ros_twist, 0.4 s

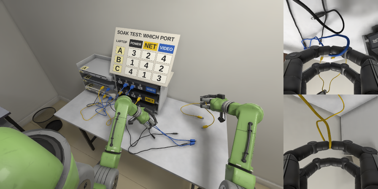R 738 -75 1038, 66 56 -50, -64 77 0, 0, tips 18 -8 131, 18 7 131, -18 5 131, -18 -5 131. L 548 162 923, 42 -49 -77, 77 64 0, 0, tips 19 5 133, 18 -6 133, -18 -6 133, -18 6 134. Base. Head 25 41. Camera 110 36 1540, 68 32 -66, 42 -91 0

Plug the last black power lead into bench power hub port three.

right_twist: {linear: {x: 0.000, y: 0.101, z: -0.117}, angular: {x: 0.00, y: 0.00, z: 0.00}}
right_gripper: {position: 0.000}
right_thumb: {thumb_x: 0.000, thumb_y: 0.000, thumb_z: 0.000}
right_index: {index_x: 0.000, index_y: 0.000, index_z: 0.000}
right_middle: {middle_x: 0.000, middle_y: 0.000, middle_z: 0.000}
right_ring: {ring_x: 0.000, ring_y: 0.000, ring_z: 0.000}
left_twist: {linear: {x: 0.000, y: 0.001, z: 0.000}, angular: {x: 0.00, y: 0.00, z: 0.00}}
left_gripper: {position: 0.001}
left_thumb: {thumb_x: -0.001, thumb_y: -0.022, thumb_z: -0.025}
left_index: {index_x: 0.000, index_y: 0.044, index_z: -0.040}
left_middle: {middle_x: 0.000, middle_y: 0.043, middle_z: -0.038}
left_ring: {ring_x: 0.000, ring_y: -0.041, ring_z: -0.039}
cmd_vel: {linear: {x: 0.000, y: 0.000}, angular: {z: 0.000}}
head: {pan: 0.00, tilt: 0.00}
